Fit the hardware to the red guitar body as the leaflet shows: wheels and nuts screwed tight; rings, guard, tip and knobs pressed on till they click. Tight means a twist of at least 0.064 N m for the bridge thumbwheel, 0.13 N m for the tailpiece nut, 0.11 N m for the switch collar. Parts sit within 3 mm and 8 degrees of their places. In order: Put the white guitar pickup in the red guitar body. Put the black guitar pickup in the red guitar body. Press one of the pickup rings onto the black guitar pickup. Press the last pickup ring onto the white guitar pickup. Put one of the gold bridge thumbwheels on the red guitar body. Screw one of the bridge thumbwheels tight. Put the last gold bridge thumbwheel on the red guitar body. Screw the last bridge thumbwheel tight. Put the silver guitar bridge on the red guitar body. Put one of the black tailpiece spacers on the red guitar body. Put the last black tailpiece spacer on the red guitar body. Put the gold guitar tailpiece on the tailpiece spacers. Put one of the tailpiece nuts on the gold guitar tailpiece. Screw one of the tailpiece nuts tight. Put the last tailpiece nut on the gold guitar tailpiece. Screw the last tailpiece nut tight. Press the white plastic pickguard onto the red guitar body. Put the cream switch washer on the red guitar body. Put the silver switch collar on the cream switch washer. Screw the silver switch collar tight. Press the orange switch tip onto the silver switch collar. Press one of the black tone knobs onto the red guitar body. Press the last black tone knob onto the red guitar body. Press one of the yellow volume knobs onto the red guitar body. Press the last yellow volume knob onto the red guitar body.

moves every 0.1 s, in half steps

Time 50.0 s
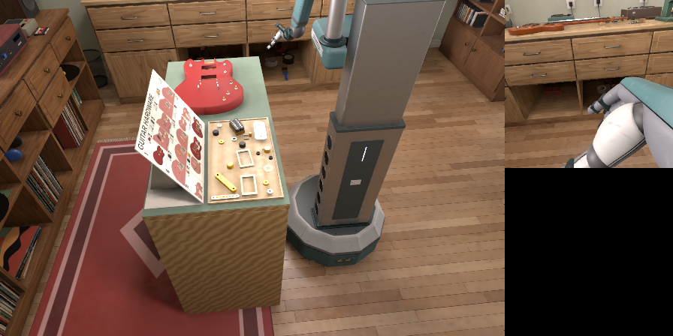C547 R527720694432570522530500595058t515496625i515594627m506544574e571604625

R503514500
hold
hold
hold
R500502500
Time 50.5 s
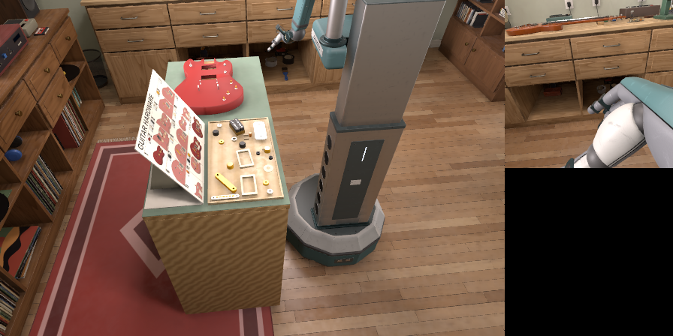C547 R528722694432570522531500595058t515496625i515594627m506544574e571606625

R500506500e500508500
R500514500e500514500
R500520500e500522500
R500526500e500528500
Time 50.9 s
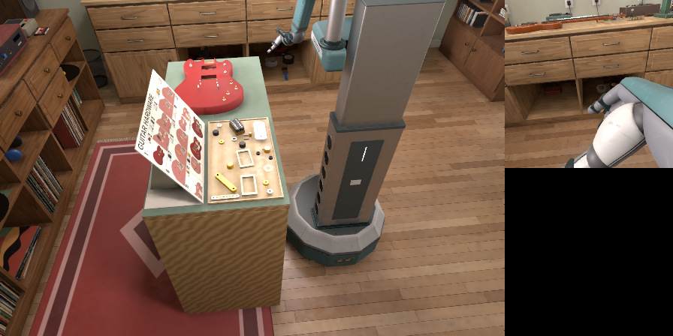C547 R528725694432570522531500595058t515496625i515594627m506544574e571609625

R500532500e500534500
R500540500e500540500
R500546500e500546500
R500552500e500552500
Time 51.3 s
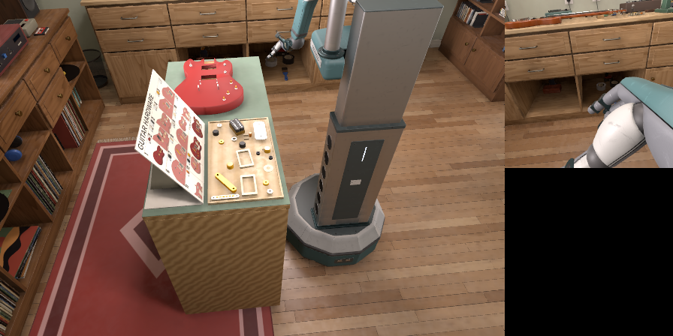C547 R528734694432570522531500595058t515496625i515594627m506544574e571617625

R500554500e500554500
R501554499e500554500
R501546499e500548500
R500540500e500540500
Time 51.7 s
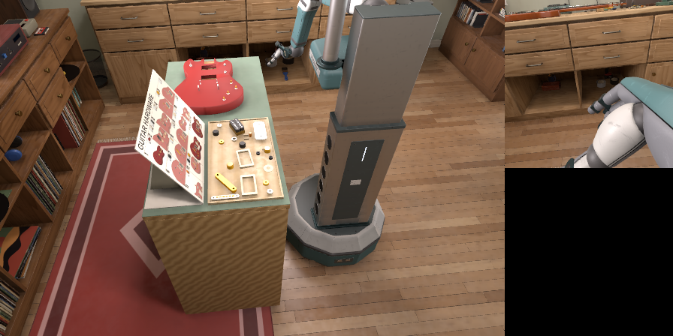C547 R528745694432570522531500595058t515496625i515594627m506544574e571628625

R500538500e500540500
R500540500e500540500
R500538500e500540500
R500534500e500534500
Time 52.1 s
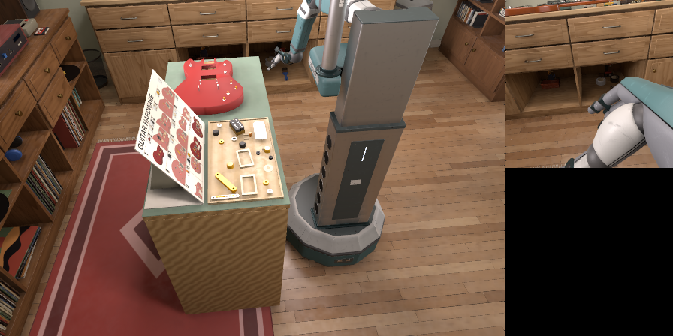C547 R528753694432570522531500595058t515496625i515594627m506544574e571636625

R500530500e500532503
R500530500e500532500
R500532500e500532500
R501532499e501532501
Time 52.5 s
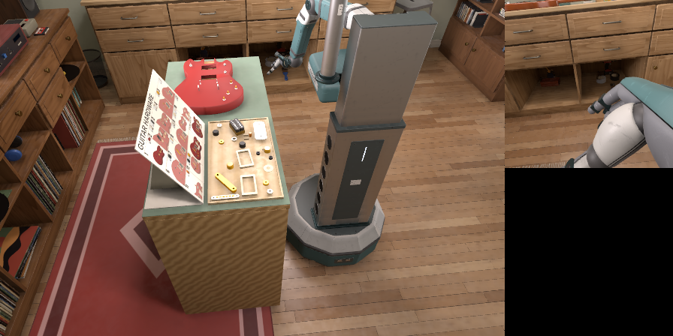C547 R528759694432570522531500595058t515496625i515594627m506544574e571643625

R501528499e501528501
R500526500e500526500
R500528500e499528501
R500532500e500532500
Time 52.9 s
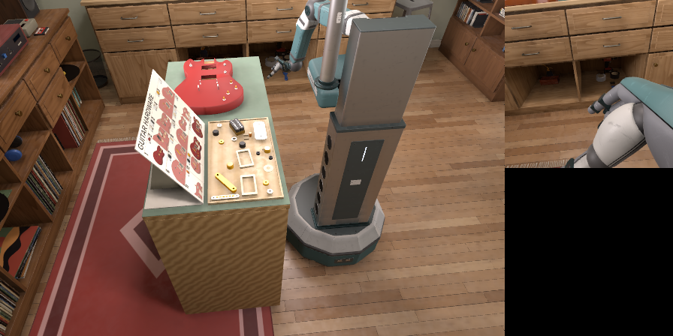C547 R528765694432570522531500595058t515496625i515594627m506544574e571648625

R500532500e500532503
R500532500e500534500
R500532500e500534500
R500534500e500534500
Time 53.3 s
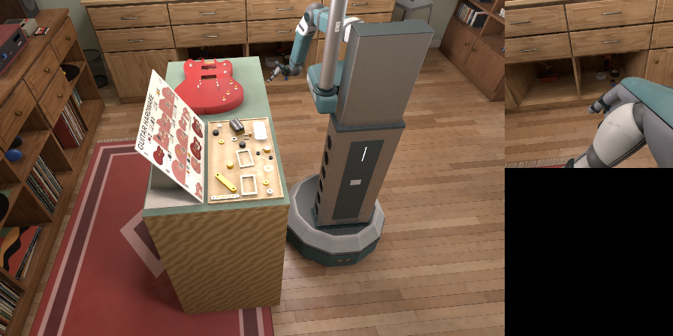C547 R528772694432570522531500595058t515496625i515594627m506544574e571655625

R500534500e500534500
R500530500e500530503
R500528500e500530503
R500530500e500532500
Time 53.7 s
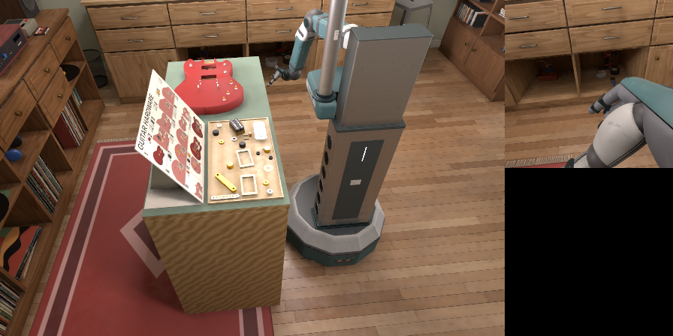C547 R528778694432570522531500595058t515496625i515594627m506544574e571662625

R500532500e501534501
R500534500e500534500
R500532500e501532501
R500532500e500534500
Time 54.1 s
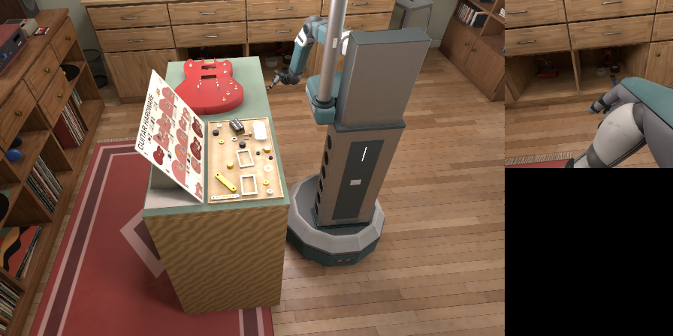C547 R528785694432570522531500595058t515496625i515594627m506544574e571669625

R500532500e500532500
R501532499e501532501
R500528500e501528501
R500526500e501528501
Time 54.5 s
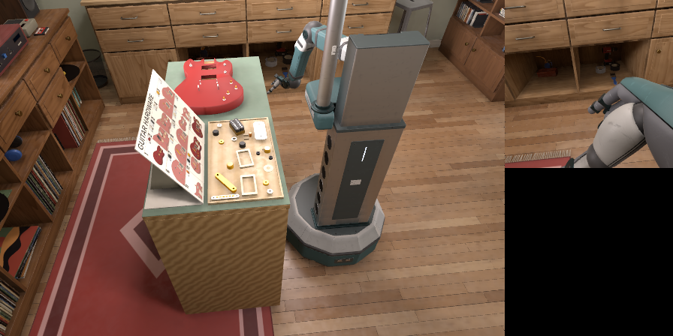C547 R528791694432570522531500595058t515496625i515594627m506544574e571675625

R500526500e500526503
R500530500e500532500
R500530500e501532501
R500530500e501530501
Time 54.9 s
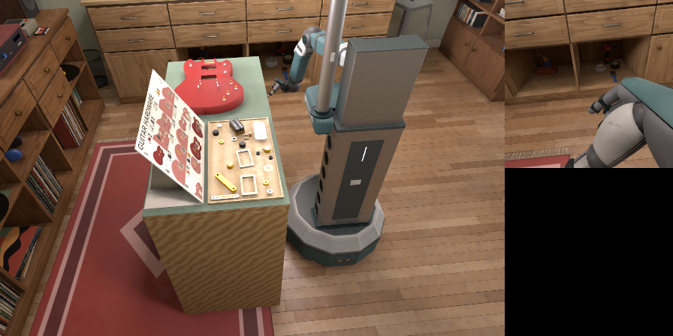C547 R528797694432570522531500595058t515496625i515594627m506544574e571681625

R500528500e501528501
R500532500e500532500
R500532500e501532501
R500532500e500534500
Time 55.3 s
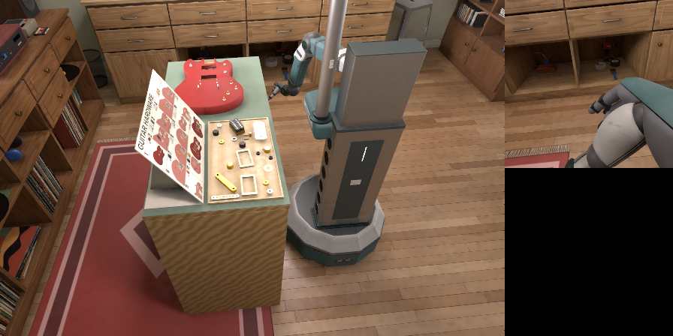C547 R528804694432570522531500595058t515496625i515594627m506544574e571687625

R500528500e501528501
R500528500e500528500
R500528500e501528501
R500528500e501528501
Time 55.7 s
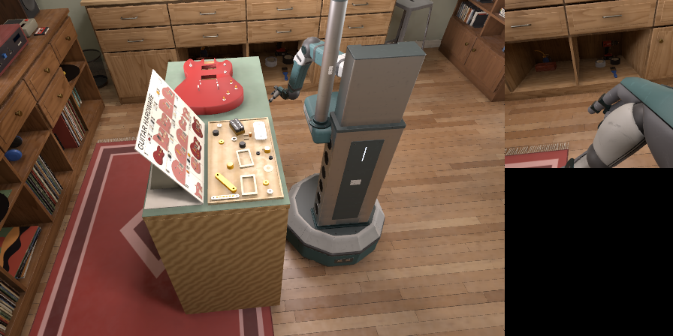C547 R528810694432570522531500595058t515496625i515594627m506544574e571693625

R501528499e501528501
R501526499e501526501
R500526500e501526501
R500526500e500526503
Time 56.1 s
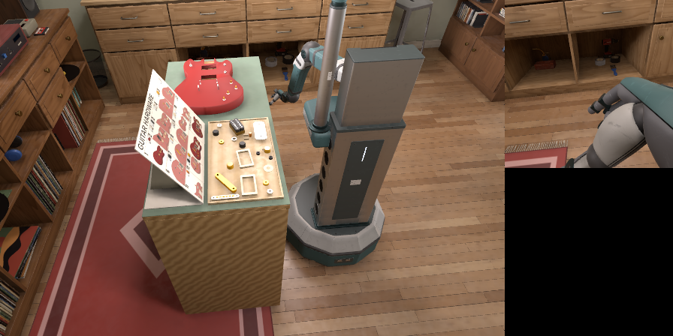C547 R528815694432570522531500595058t515496625i515594627m506544574e571699625

R500528500e500530503
R500528500e500530503
R500526500e500526503
R500520500e499520501
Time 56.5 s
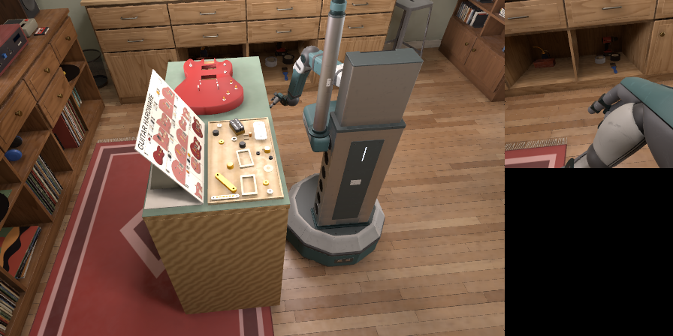C547 R528821694432570522531500595058t515496625i515594627m506544574e571704625

R500512500e500514500
R500506500e500506500
R500502500
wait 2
R500502500
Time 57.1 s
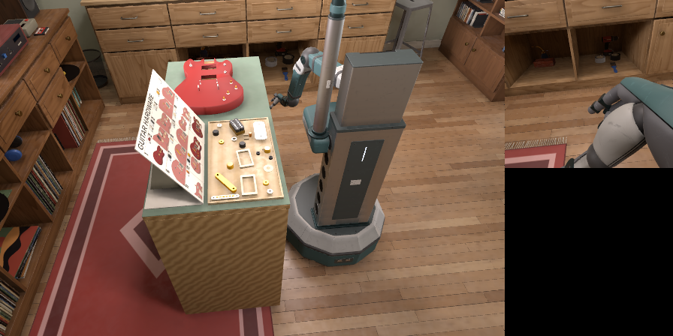C547 R528822694432570522531500595058t515496625i515594627m506544574e571706625

R500506500e500508500
R500514500e500516500
R500522500e500524500
R500528500e500530500
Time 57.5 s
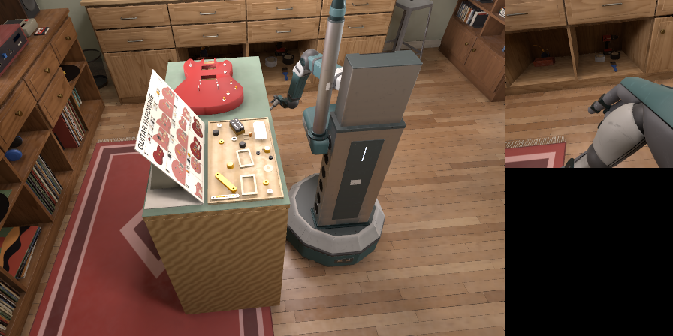C547 R528825694432570522531500595058t515496625i515594627m506544574e571709625

R500534500e500536500
R500542500e500542500
R500548500e500550500
R500552500e500552500
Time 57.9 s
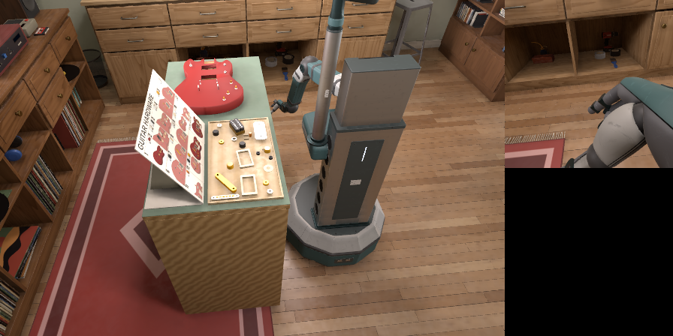C547 R528835694432570522531500595058t515496625i515594627m506544574e571717625

R500548500e500550500
R500542500e500544500
R500536500e500538500
R501532499e501532501
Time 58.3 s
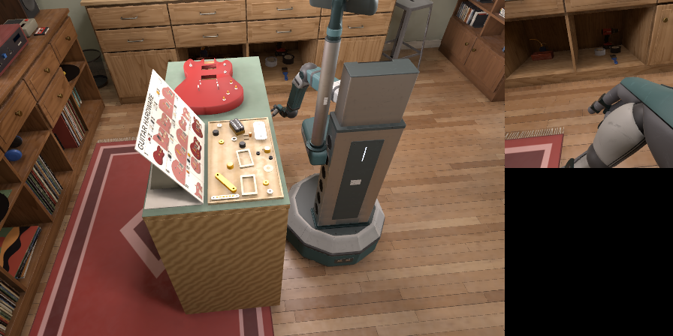C547 R528843694432570522531500595058t515496625i515594627m506544574e571726625

R501530499e501530501
R500530500e500530500
R500534500e500534500
R500532500e500532503
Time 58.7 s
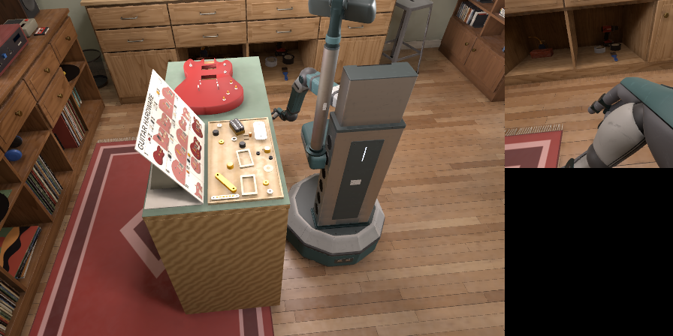C547 R528850694432570522531500595058t515496625i515594627m506544574e571733625

R500538500e500538500
R500544500e500544500
R500544500e500544500
R500540500e500542500
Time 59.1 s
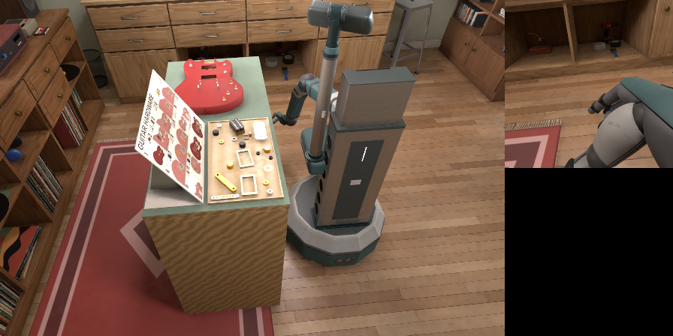C547 R528858694432570522531500595058t515496625i515594627m506544574e571741625

R500536500e500538500
R500534500e501534501
R500532500e500534503
R500536500e500538500
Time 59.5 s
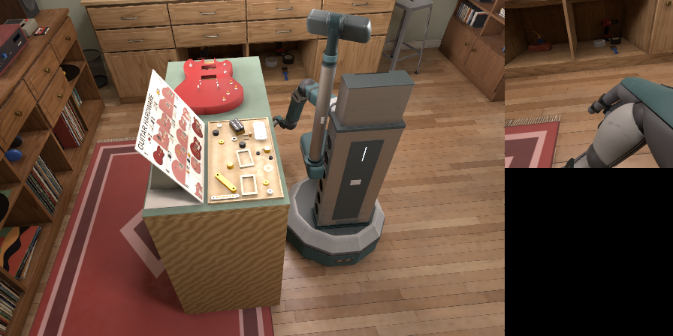C547 R528865694432570522531500595058t515496625i515594627m506544574e571749625

R500540500e500540500
R500538500e500540503
R500542500e500542500
R500546500e500546500
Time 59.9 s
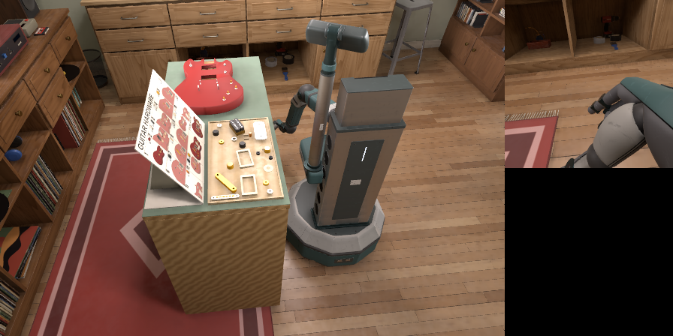C547 R528874694432570522531500595058t515496625i515594627m506544574e571757625

R500546500e500546500
R500540500e500542500
R500536500e500536500
R500536500e500538500
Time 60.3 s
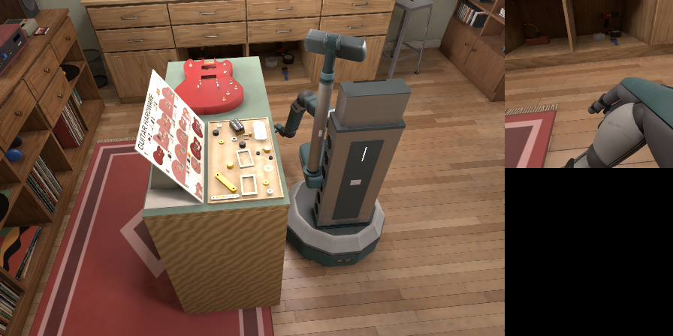C547 R528882694432570522531500595058t515496625i515594627m506544574e571766625

R500534500e500536503
R500536500e500536500
R500536500e500536500
R500536500e500538500
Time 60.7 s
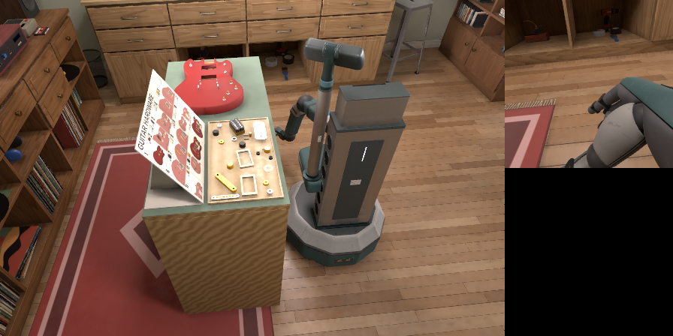C547 R528889694432570522531500595058t515496625i515594627m506544574e571773625

R500532500e500532503
R500538500e500538500
R500544500e500544500
R500546500e500546500
